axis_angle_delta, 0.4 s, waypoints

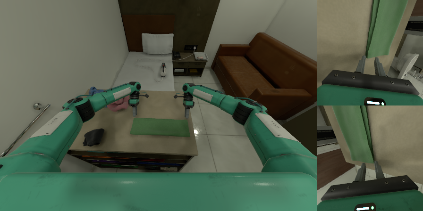R 584 -211 843, -62 3 -79, 79 -4 -62, 26. L 601 180 843, -61 3 -79, -79 4 62, 27. Base. Head 0 50. Camera 136 -1 1507, 64 0 -77, 0 -100 0

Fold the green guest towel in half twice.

right position: -1.0 0.1 3.1; rotation: -0.02 -1.00 0.01 15.8; gripper: 3.0
left position: -1.0 0.1 3.2; rotation: -0.06 -1.00 0.01 15.8; gripper: 3.0
base: 0.0 0.0 0.0
